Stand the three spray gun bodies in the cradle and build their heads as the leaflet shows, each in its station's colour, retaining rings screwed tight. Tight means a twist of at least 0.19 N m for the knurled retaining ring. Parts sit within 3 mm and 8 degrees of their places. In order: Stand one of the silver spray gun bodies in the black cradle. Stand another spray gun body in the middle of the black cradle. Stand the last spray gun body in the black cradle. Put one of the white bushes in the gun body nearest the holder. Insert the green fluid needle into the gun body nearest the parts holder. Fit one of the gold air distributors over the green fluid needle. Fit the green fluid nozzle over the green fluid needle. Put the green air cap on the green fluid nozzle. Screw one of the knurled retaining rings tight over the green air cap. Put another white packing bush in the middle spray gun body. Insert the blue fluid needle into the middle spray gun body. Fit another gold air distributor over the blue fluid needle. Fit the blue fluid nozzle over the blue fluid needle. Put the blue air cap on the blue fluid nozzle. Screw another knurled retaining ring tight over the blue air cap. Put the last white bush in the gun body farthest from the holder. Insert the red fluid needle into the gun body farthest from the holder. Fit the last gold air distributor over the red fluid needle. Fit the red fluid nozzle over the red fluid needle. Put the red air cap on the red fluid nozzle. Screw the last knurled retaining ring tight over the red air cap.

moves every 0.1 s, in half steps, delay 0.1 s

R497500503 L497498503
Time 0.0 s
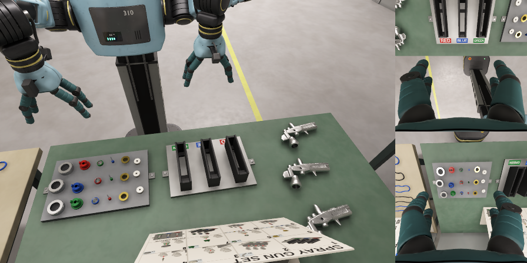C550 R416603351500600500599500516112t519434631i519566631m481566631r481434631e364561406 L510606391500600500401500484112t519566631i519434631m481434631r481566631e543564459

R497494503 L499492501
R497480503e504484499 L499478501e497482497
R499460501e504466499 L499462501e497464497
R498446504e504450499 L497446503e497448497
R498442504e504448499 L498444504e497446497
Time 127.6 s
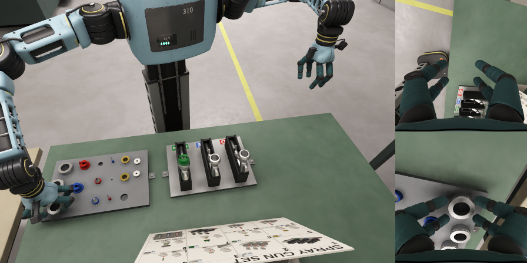C550 R392678319500600500408500462040t518472612i519528612m481528612r481472613e372586382 L603626416502600492531491405049t519533631i519467631m481467631r481533631e598578497

hold
hold
hold
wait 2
Rt500508497i500492497m500492497r500509497
Rt500507496i500489495m500489495r500511495
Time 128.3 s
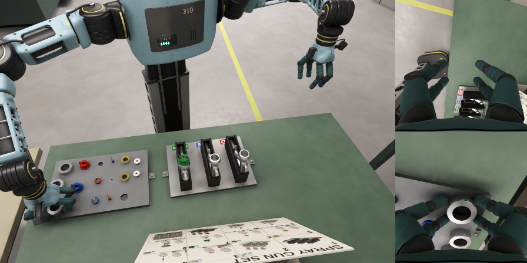C550 R392681319500600500408500462040t518472612i519528612m481528612r481472612e372586381 L603626416502600492531491405049t519533631i519467631m481467631r481533631e598578497

Rt500513492i500480488m500480488r500520488
Rt500515489i500477483m500477482r500522483
R499492501t500512493i500482488m500481487r500518488
R499480501t500509496i500486492m500485491r500515491
R505456503500496500500t500507497i500488493m500487493r500513493
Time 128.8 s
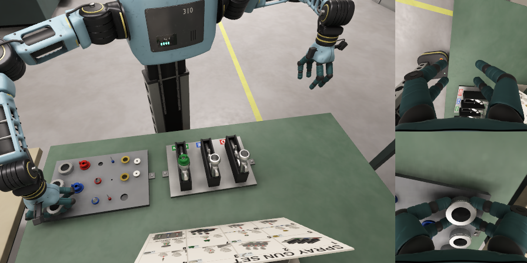C550 R392680319500600500408500462025t519479608i519520609m481520609r481480609e372586381 L603626416502600492531491405049t519533631i519467631m481467631r481533631e598578497

R518428505500490500500t500506497i500489493m500488493r500512493
R543414512500474500500t500506497i500490494m500489494r500511494
R577416520500450500500i500491495m500490494r500510494
R602428527501432499500t500505498m500491495r500510495
R617436529503422500500i500492496r500509495
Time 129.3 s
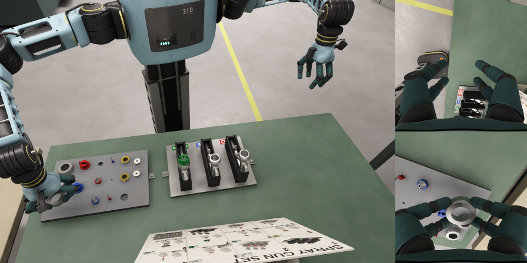C550 R400665321500600499417499445026t519478609i519520609m481521609r481479609e369584386 L603626416502600492531491405049t519533631i519467631m481467631r481533631e598578497

R623440530503420500500
R624442531501418499500
R626442533501418499500t500505498m500491496e533484459
R626442533501418499500e541478453 Le499494499
R624442531501418499500e550476448
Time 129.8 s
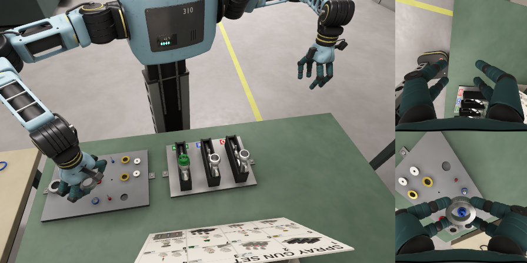C550 R427652327499600500462500407027t519478609i519521609m481521609r481479610e373582381 L603626416502600492531491405049t519533631i519467631m481467631r481533631e598578497

R623444533501418499500e553478448
R623444533501418499500t500504498i500493496m500492495r500508495e564474446
R623444533500418500500
R624448531500418500500
R626454533501418499500
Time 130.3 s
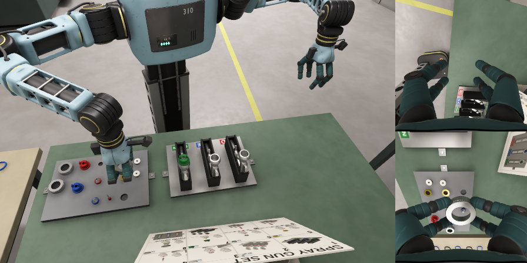C550 R454640333499600500523500403027t519478609i519521609m481521609r481479609e385576369 L603626416502600492531491405049t519533631i519467631m481467631r481533631e598578497

R630464534501418499500
R631474533500418497500t500505498i500492496m500491495r500509495
R627490534500420497500
R617506529500428497500
R592520525500444497500
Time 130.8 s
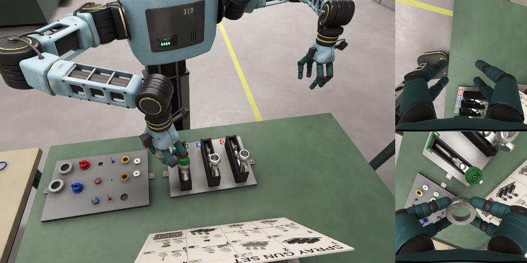C550 R482634340499600500575501434027t519478609i519521609m481521609r481479609e406573359 L603626416502600492531491405049t519533631i519467631m481467631r481533631e598578497

R556530515500466497500e554506489
R522528507499484499500e527508494
R503518503e511504498
hold
hold
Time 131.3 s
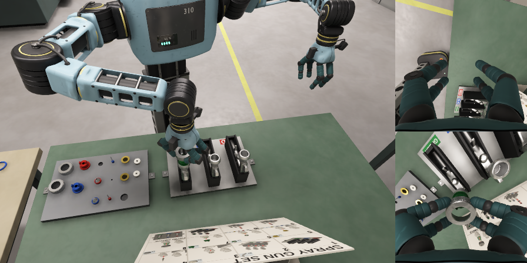C550 R492639342499600500588500452027t519478609i519521609m481521609r481479609e418574356 L603626416502600492531491405049t519533631i519467631m481467631r481533631e598577497

hold
hold
R497500500
hold
hold
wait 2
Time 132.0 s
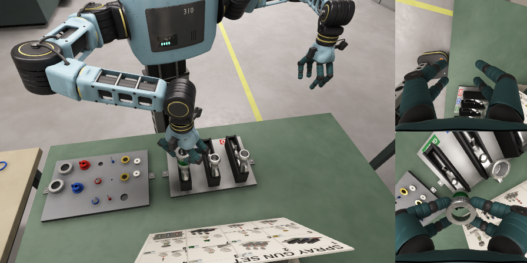C550 R492639342500600499587500451027t519478609i519521609m481521609r481479609e418574356 L603626416502600492531491405049t519533631i519467631m481467631r481533631e598578497

R496500501
hold
hold
R496498501
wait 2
R496508501
R496518501
R496530501
R497536500
